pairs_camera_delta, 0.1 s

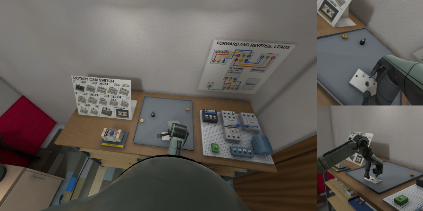R 81 200 880, 0 70 71, 0 -71 70, 34, tips 19 19 136, 21 93 136, 8 53 89, -13 49 80. Base. Camera 833, 0 -61 -79

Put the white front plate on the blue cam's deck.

position x=+0 y=+0 z=+1 rotation rx=-0.8 ry=+0.0 rz=+0.0 grip=+1 thumb thumb_x=+2 thumb_y=+0 thumb_z=-2 index index_x=+0 index_y=+0 index_z=-1 middle middle_x=+0 middle_y=+0 middle_z=+0 ring ring_x=+0 ring_y=+0 ring_z=+0
